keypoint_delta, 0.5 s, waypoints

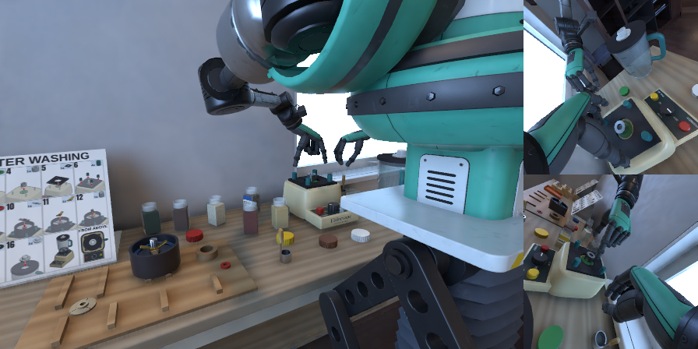R 305 193 942, -26 96 2, -96 -26 6, 10, tips 15 35 124, 21 59 125, 4 60 125, -12 60 122, -27 62 109. L 162 172 859, -1 100 -1, -93 -1 -37, 72, tips 15 12 123, 16 -106 123, 6 -44 75, -10 -40 66, -21 -40 59. Base. Camera 343, -1 24 97, 100 3 0

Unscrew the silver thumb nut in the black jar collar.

R500500500504501499495499500t500500500i500500500m500500500r500500500l500500500 L484498486526501508474500493t500481502i500519502m500500499r500500500l500500500 B500500500
